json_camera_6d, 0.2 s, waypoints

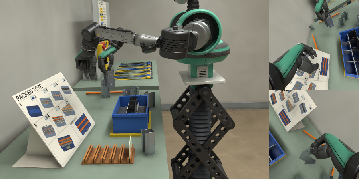R -150 -97 1525, 3 97 25, -94 12 -33, 0, tips 15 41 124, 24 52 126, 6 52 125, -10 42 56, -22 42 51. L -191 -57 1221, 4 97 25, 46 21 -86, 24, tips 15 -27 124, 24 -67 125, 6 -66 125, -10 -40 66, -22 -39 59. Base. Camera 507, -4 -97 -25
{"right": {"position": [-0.150, -0.097, 1.525], "rotation": [0.352, 0.226, -0.908, -0.936, 0.120, -0.332], "gripper": 0.000, "thumb": [0.015, 0.041, 0.124], "index": [0.024, 0.052, 0.126], "middle": [0.006, 0.052, 0.125], "ring": [-0.010, 0.042, 0.056], "little": [-0.022, 0.042, 0.051]}, "left": {"position": [-0.191, -0.057, 1.221], "rotation": [0.890, -0.146, 0.432, 0.455, 0.211, -0.865], "gripper": 0.024, "thumb": [0.015, -0.027, 0.124], "index": [0.024, -0.067, 0.125], "middle": [0.006, -0.066, 0.125], "ring": [-0.010, -0.040, 0.066], "little": [-0.022, -0.039, 0.059]}, "base": [0.000, 0.000, 0.000]}

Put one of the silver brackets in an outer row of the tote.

{"right": {"position": [-0.107, -0.085, 1.470], "rotation": [0.781, 0.123, -0.613, -0.624, 0.205, -0.754], "gripper": 0.000, "thumb": [0.021, 0.078, 0.101], "index": [0.018, 0.031, 0.114], "middle": [0.004, 0.034, 0.114], "ring": [-0.010, 0.042, 0.056], "little": [-0.022, 0.042, 0.051]}, "left": {"position": [-0.191, -0.057, 1.221], "rotation": [0.890, -0.146, 0.432, 0.455, 0.211, -0.865], "gripper": 0.024, "thumb": [0.015, -0.027, 0.124], "index": [0.024, -0.067, 0.125], "middle": [0.006, -0.066, 0.125], "ring": [-0.010, -0.039, 0.065], "little": [-0.021, -0.039, 0.060]}, "base": [0.000, 0.000, 0.000]}
